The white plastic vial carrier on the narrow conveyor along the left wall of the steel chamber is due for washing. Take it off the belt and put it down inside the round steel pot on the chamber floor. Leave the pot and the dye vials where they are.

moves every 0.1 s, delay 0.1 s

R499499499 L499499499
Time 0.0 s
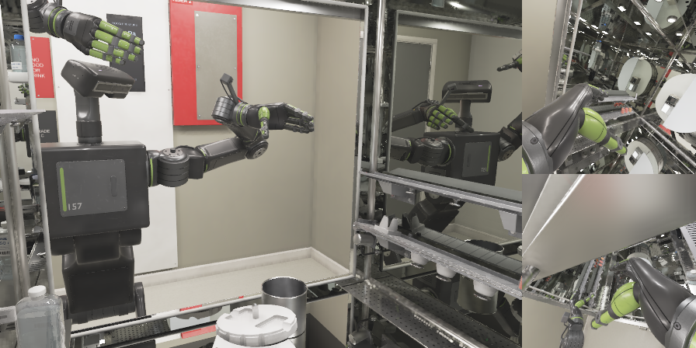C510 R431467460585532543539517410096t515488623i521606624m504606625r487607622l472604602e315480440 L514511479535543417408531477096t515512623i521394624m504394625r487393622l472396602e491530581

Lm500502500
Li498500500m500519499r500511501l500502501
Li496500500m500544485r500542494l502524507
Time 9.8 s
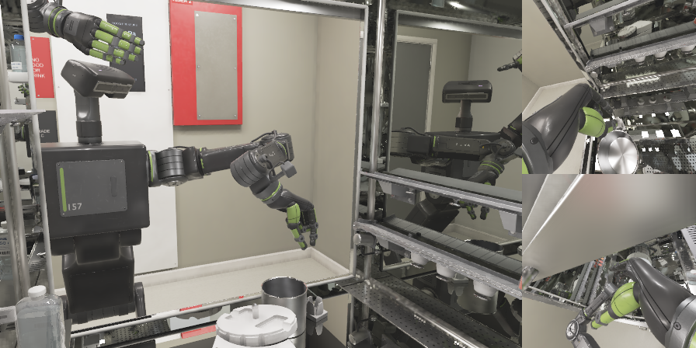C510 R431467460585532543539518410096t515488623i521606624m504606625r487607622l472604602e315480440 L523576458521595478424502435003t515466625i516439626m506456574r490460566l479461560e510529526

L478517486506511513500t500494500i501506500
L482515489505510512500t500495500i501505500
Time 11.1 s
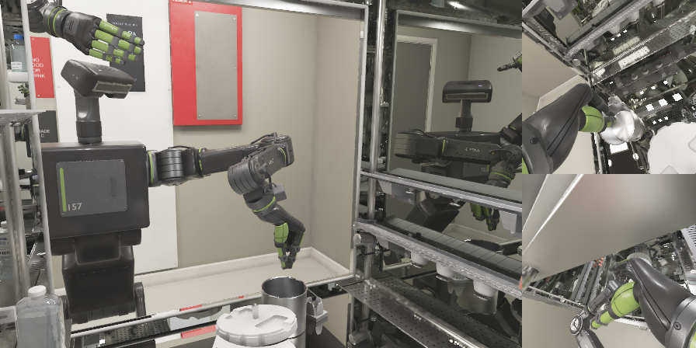C510 R431467460585532543539518410096t515488623i521606624m504606625r487607622l472604602e315480440 L513585452497599486414490450000t514459625i517449626m506457570r490459562l479460556e510530519

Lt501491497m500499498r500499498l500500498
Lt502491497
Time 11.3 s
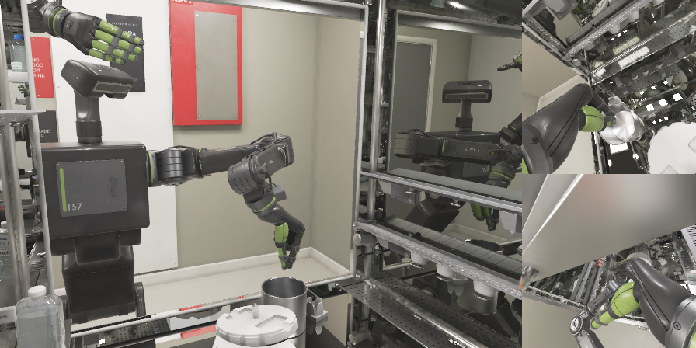C510 R431467460585532543539518410096t515488623i521606624m504606625r487607622l472604602e315480440 L513585452497599486414490450000t514458625i517448626m506457569r490459561l479460555e510530519

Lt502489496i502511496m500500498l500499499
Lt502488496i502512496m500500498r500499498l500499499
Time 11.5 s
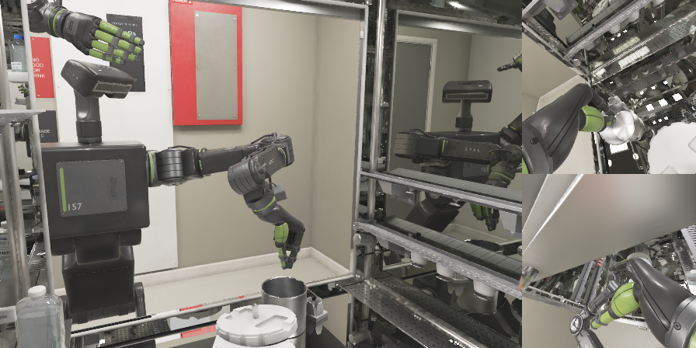C510 R431467460585532543539518410096t515488623i521606624m504606625r487607622l472604602e315480440 L513585452497599486414490450000t514458625i516448626m506456567r490458560l479460554e510530519

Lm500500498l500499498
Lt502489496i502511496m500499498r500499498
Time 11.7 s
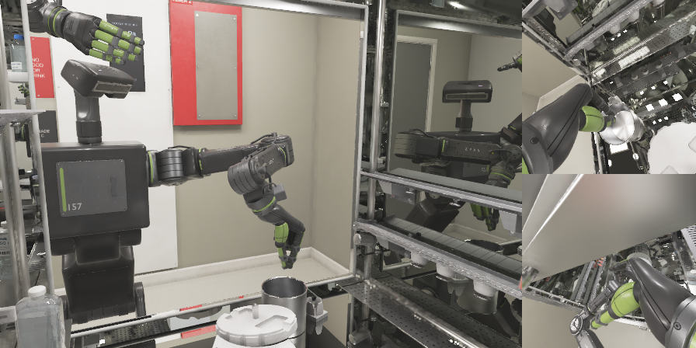C510 R431467460585532543539518410096t515488623i521606624m504606625r487607622l472604602e315480440 L513585452497599486414490450000t514458625i517448626m506456566r490458558l478459553e510530519

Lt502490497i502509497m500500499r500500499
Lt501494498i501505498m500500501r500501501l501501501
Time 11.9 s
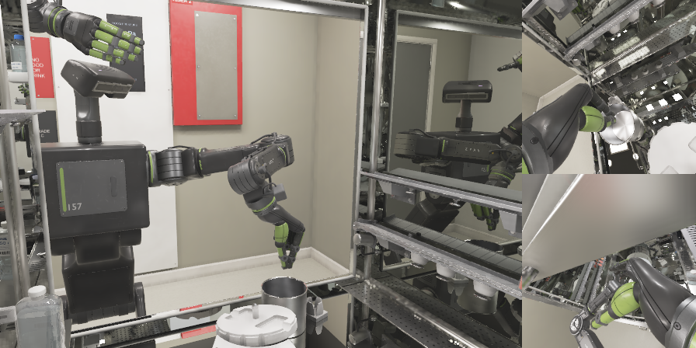C510 R431467460585532543539518410096t515488623i521606624m504606625r487607622l472604602e315480440 L513585452497599486414490450000t514459625i517450625m506455565r490457558l478459552e510530519

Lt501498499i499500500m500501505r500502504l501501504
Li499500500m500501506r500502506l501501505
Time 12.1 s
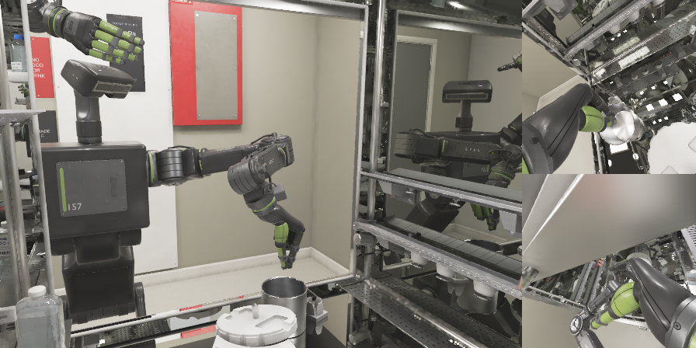C510 R431467460585532543539518410096t515488623i521606624m504606625r487607622l472604602e315480440 L513585452497599486414490450000t514460625i517450625m506456566r490459559l479460554e510530519

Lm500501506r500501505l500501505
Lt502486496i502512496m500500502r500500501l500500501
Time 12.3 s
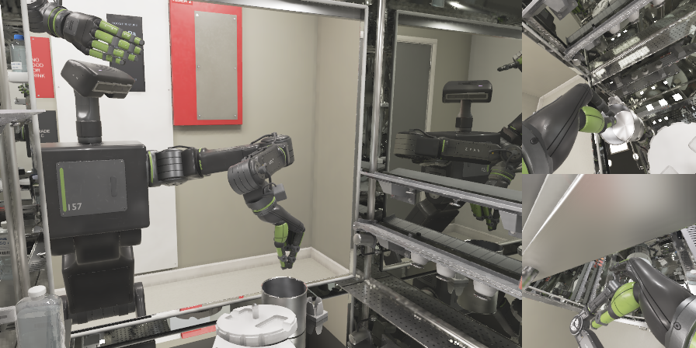C510 R431467460585532543539518410096t515488623i521606624m504606625r487607622l472604602e315480440 L513585452497599486414490450000t514460625i516448626m506457571r490460563l479460557e510530519

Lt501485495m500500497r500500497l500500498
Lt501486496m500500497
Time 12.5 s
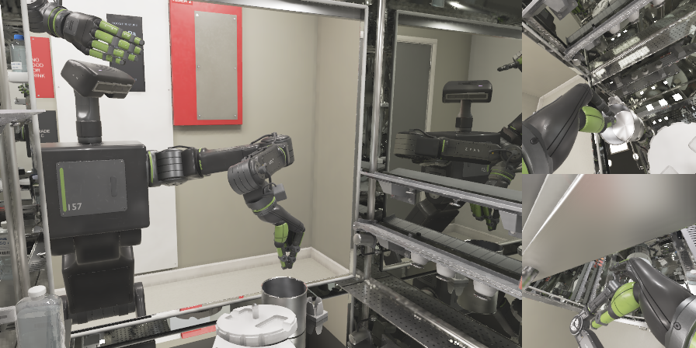C510 R431467460585532543539518410096t515488623i521606624m504606625r487607622l472604602e315480440 L513585452497599486414490450000t514458625i517449626m506457571r490459562l479460557e510530519

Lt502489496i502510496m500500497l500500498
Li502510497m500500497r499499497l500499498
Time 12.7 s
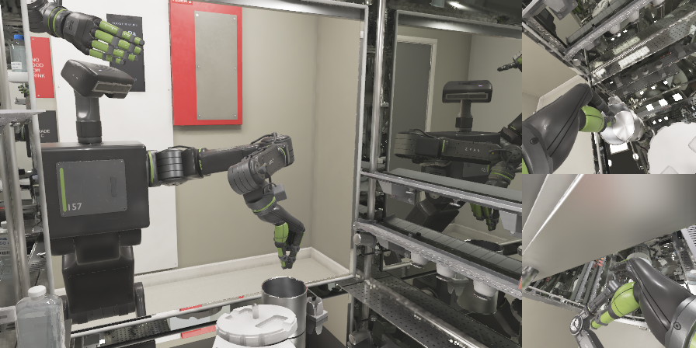C510 R431467460585532543539518410096t515488623i521606624m504606625r487607622l472604602e315480440 L513585452497599486414490450000t514458625i517449626m506457568r491460561l479460555e510530519

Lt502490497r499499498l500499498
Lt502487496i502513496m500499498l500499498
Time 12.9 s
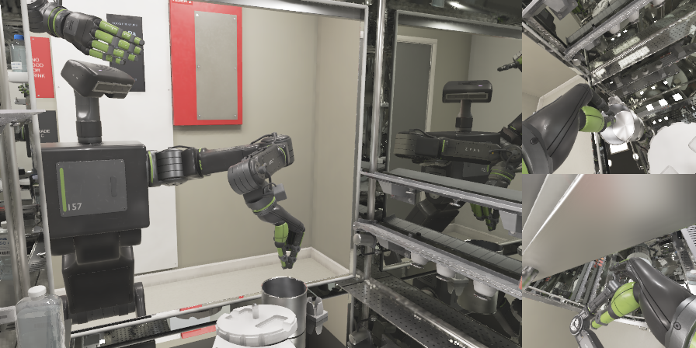C510 R431467460585532543539518410096t515488623i521606624m504606625r487607622l472604602e315480440 L513585452497599486414490450000t514458624i517448626m506457567r490459559l478460554e510530519

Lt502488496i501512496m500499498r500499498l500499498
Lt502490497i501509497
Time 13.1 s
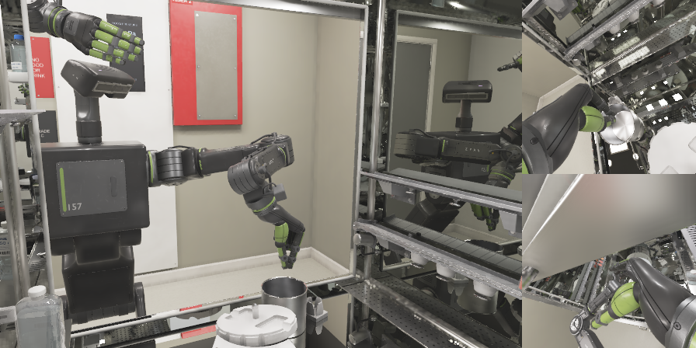C510 R431467460585532543539518410096t515488623i521606624m504606625r487607622l472604602e315480440 L513585452497599486414490450000t514458625i517449625m506456565r490458558l478459552e510530519

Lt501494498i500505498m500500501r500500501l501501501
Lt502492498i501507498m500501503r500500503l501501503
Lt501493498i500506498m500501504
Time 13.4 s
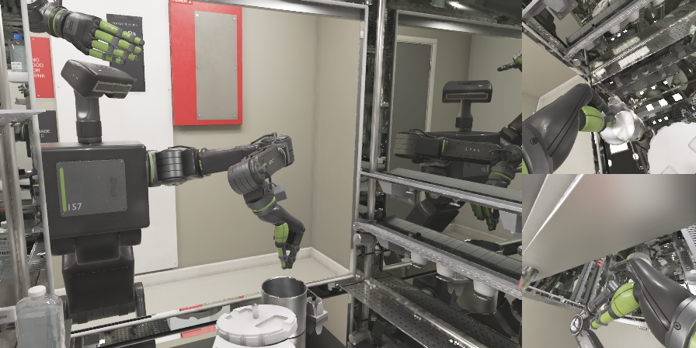C510 R431467460585532543539518410096t515488623i521606624m504606625r487607622l472604602e315480440 L513585452497599486414490450000t514459625i517449625m506456565r490459558l479459553e510530519

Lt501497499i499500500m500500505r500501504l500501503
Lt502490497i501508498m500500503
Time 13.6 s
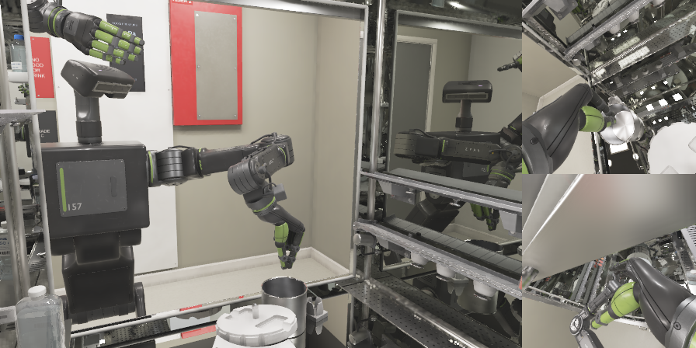C510 R431467460585532543539518410096t515488623i521606624m504606625r487607622l472604602e315480440 L513585452497599486414490450000t514459625i517449626m506456567r490458560l479460555e510530519

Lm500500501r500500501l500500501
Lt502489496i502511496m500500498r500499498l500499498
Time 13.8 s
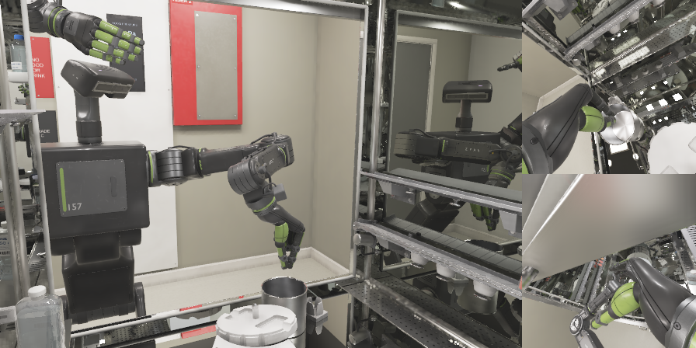C510 R431467460585532543539518410096t515488623i521606624m504606625r487607622l472604602e315480440 L513585452497599486414490450000t514458625i517448626m506456570r490460562l478461556e510530519

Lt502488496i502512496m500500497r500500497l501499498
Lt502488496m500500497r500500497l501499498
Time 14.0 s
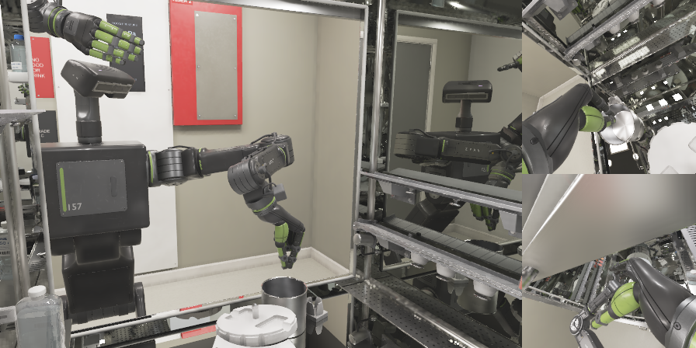C510 R431467460585532543539518410096t515488623i521606624m504606625r487607622l472604602e315480440 L513585452497599486414490450000t514458625i517448626m506456569r490459561l478460555e510530519

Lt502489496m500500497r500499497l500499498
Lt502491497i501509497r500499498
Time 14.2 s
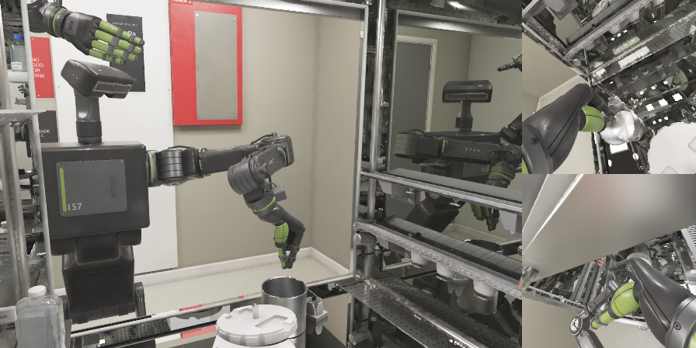C510 R431467460585532543539518410096t515488623i521606624m504606625r487607622l472604602e315480440 L513585452497599486414490450000t513458625i517449625m506456567r490459559l479459554e510530519

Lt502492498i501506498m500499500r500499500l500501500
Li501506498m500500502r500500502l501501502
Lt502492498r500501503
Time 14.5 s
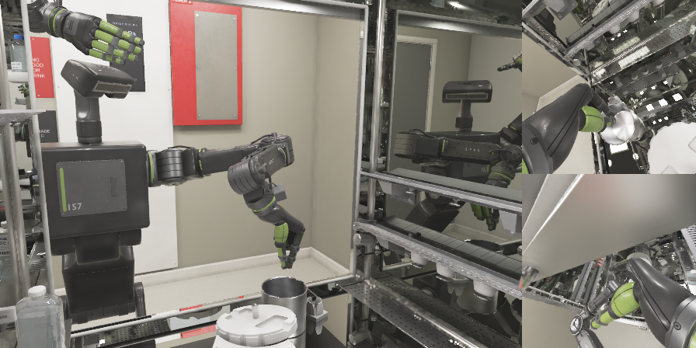C510 R431467460585532543539518410096t515488623i521606624m504606625r487607622l472604602e315480440 L513585452497599486414490450000t513459625i517449625m506456566r490458558l478459553e510530519

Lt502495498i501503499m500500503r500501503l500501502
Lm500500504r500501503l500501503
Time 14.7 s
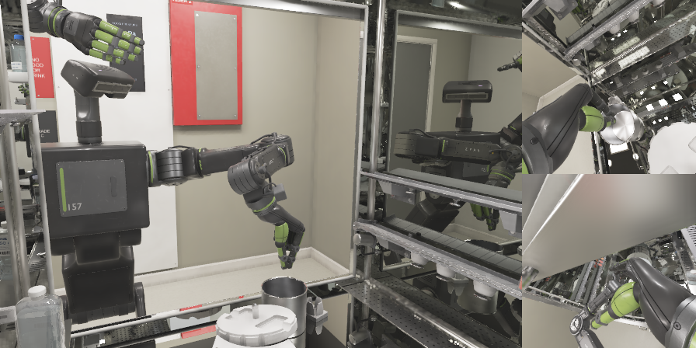C510 R431467460585532543539518410096t515488623i521606624m504606625r487607622l472604602e315480440 L513585452497599486414490450000t513459625i517449625m506456568r490459561l479460555e510530519

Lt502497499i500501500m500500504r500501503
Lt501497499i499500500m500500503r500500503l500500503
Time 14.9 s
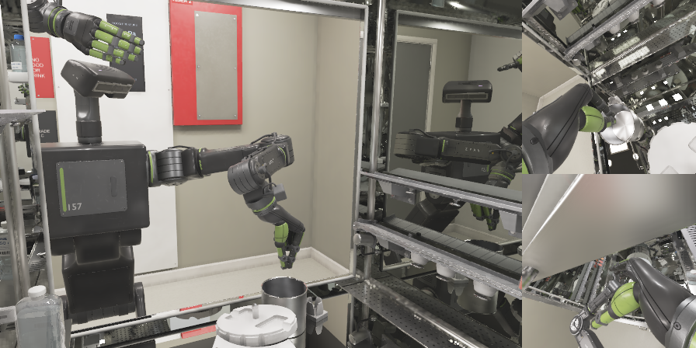C510 R431467460585532543539518410096t515488623i521606624m504606625r487607622l472604602e315480440 L513585452497599486414490450000t514460625i517450625m506456570r490459562l478461557e510530519

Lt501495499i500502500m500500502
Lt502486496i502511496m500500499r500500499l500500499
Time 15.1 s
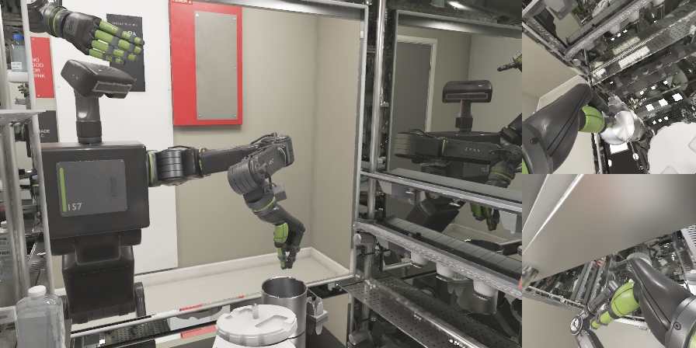C510 R431467460585532543539518410096t515488623i521606624m504606625r487607622l472604602e315480440 L513585452497599486414490450000t514460625i517448626m506456572r490460564l478461558e510530519

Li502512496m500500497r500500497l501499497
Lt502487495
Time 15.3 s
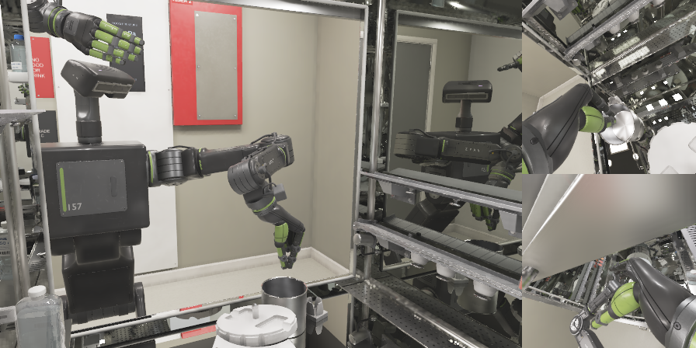C510 R431467460585532543539518410096t515488623i521606624m504606625r487607622l472604602e315480440 L513585452497599486414490450000t514458625i517448626m506456572r490459564l478461558e510530519

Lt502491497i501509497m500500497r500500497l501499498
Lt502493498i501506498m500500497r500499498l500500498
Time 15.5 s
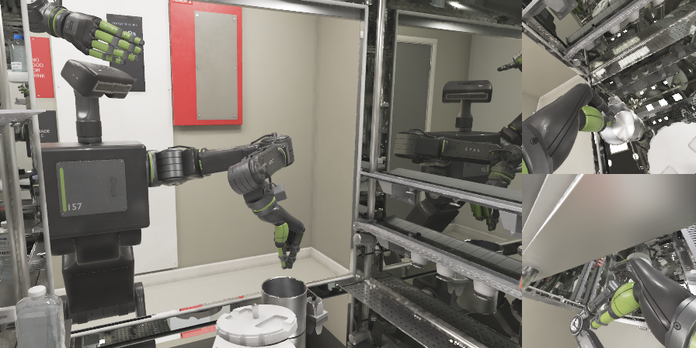C510 R431467460585532543539518410096t515488623i521606624m504606625r487607622l472604602e315480440 L513585452497599486414490450000t513458625i517449625m506456570r490459562l479460556e510530519

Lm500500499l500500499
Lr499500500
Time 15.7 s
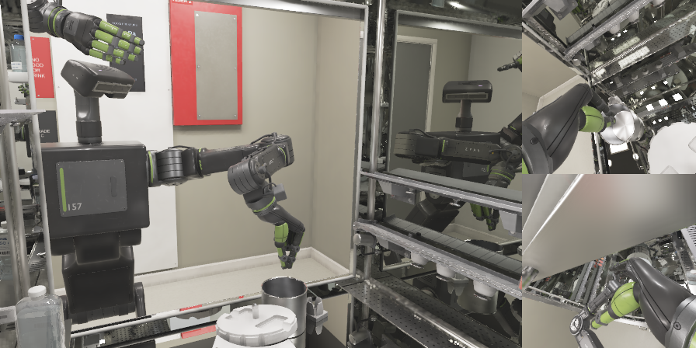C510 R431467460585532543539518410096t515488623i521606624m504606625r487607622l472604602e315480440 L513585452497599486414490450000t513460625i517450625m506456568r490459560l479460554e510530519

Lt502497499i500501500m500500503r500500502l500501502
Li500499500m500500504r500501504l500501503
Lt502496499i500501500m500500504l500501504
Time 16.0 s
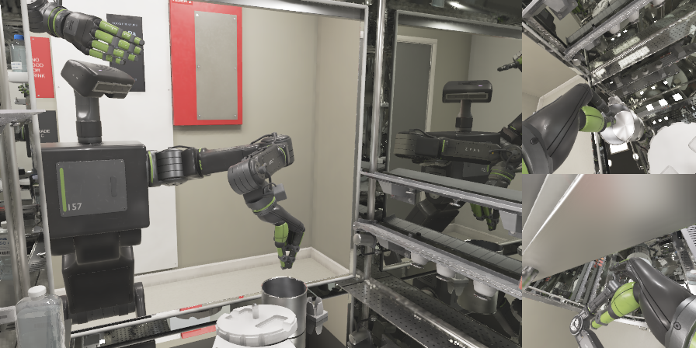C510 R431467460585532543539518410096t515488623i521606624m504606625r487607622l472604602e315480440 L513585452497599486414490450000t514460625i517449625m506456569r490459561l479460556e510530519

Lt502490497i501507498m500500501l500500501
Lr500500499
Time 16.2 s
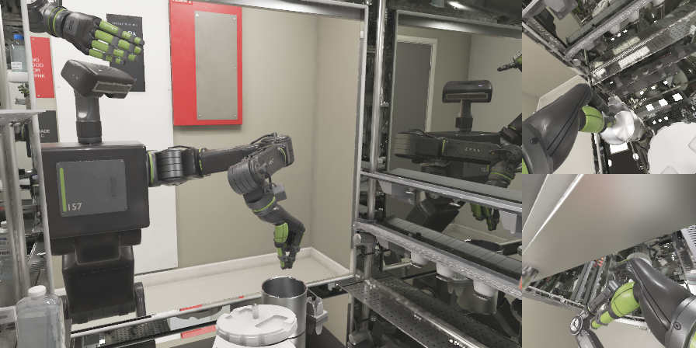C510 R431467460585532543539518410096t515488623i521606624m504606625r487607622l472604602e315480440 L513585452497599486414490450000t514460625i517449626m506456572r490460564l478461558e510530519

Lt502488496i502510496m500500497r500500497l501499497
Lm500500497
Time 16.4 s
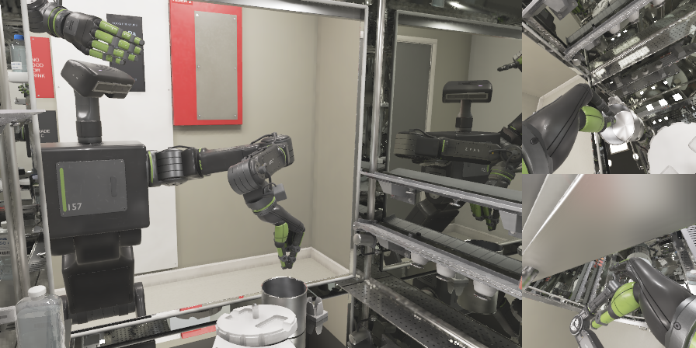C510 R431467460585532543539518410096t515488623i521606624m504606625r487607622l472604602e315480440 L513585452497599486414490450000t514459625i517449626m506456571r490460563l478460557e510530519

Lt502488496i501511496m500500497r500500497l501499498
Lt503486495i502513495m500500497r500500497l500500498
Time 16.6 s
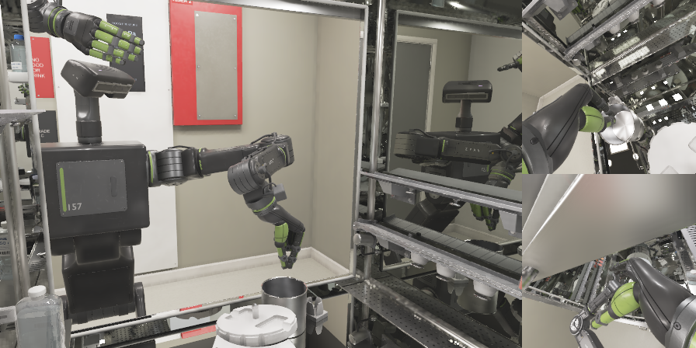C510 R431467460585532543539518410096t515488623i521606624m504606625r487607622l472604602e315480440 L513585452497599486414490450000t514458625i517449625m506456569r490460561l479460555e510530519

L502499503499503500500t502490497i501509497m500500498r500500498
L508500507497508500500t502505500i500494501m500500502r500500502l500500501
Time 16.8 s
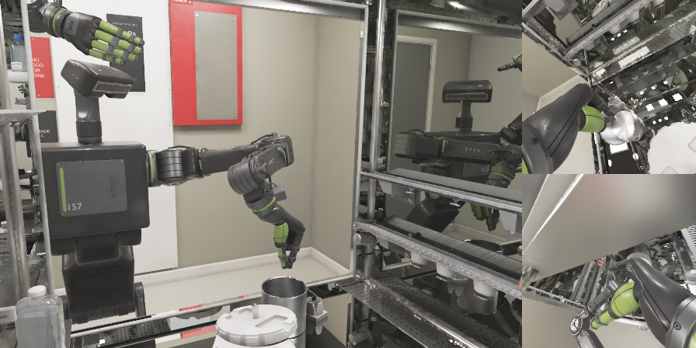C510 R431467460585532543539518410096t515488623i521606624m504606625r487607622l472604602e315480440 L513585452496599485413489451000t513458625i518449626m506456567r490460559l479460554e510530520

L513501512495512500500t502523501i498477501m500500506r500500504l500501504
L516502514493515500500t502524501i498472500m500500506
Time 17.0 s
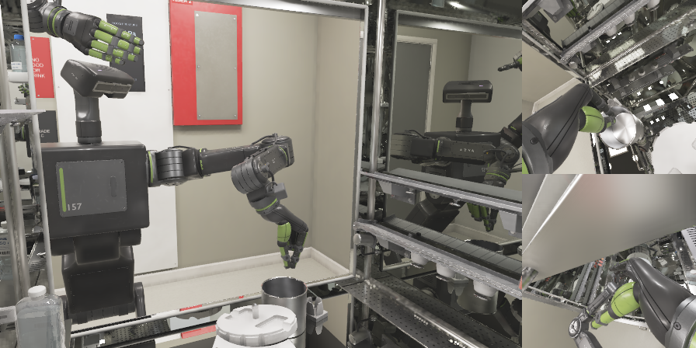C510 R431467460585532543539518410096t515488623i521606624m504606625r487607622l472604602e315480440 L516585454495598482410488459000t515464625i516443626m506456570r491460561l479460556e511532527

L517502515492516500500t500523500m500500504l500500503
L516503514492517499500t500512499m500500502r500500502l500500502
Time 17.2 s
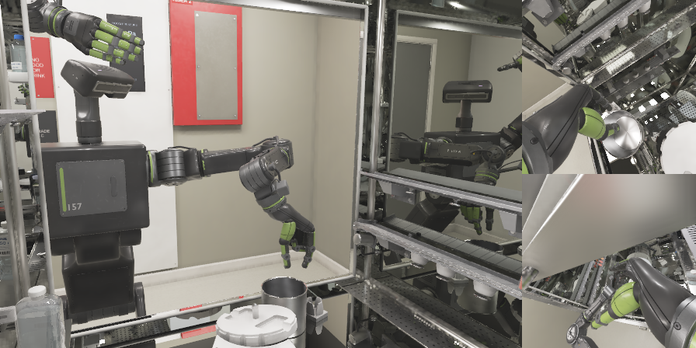C510 R431467460585532543539518410096t515488623i521606624m504606625r487607622l472604602e315480440 L520586457492597477405486471026t515481626i515423626m506456573r490460563l478461558e511535537

L515504513493517499500
L514506512493517500500r500500502
